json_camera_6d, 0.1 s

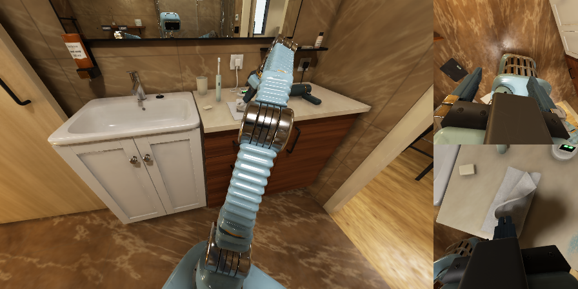R 137 -206 653, -31 42 86, 76 -44 48, 2. L -493 229 157, 0 78 62, 52 -53 67, 94. Camera 1170, 0 -78 -63
{"right": {"position": [0.137, -0.206, 0.653], "rotation": [-0.578, -0.796, 0.180, 0.756, -0.440, 0.484], "gripper": 0.002}, "left": {"position": [-0.493, 0.229, 0.157], "rotation": [-0.852, -0.327, 0.409, 0.524, -0.532, 0.665], "gripper": 0.094}}

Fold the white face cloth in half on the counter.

{"right": {"position": [0.127, -0.202, 0.645], "rotation": [-0.691, -0.713, 0.117, 0.678, -0.584, 0.445], "gripper": 0.001}, "left": {"position": [-0.493, 0.229, 0.157], "rotation": [-0.852, -0.328, 0.409, 0.524, -0.533, 0.664], "gripper": 0.094}}
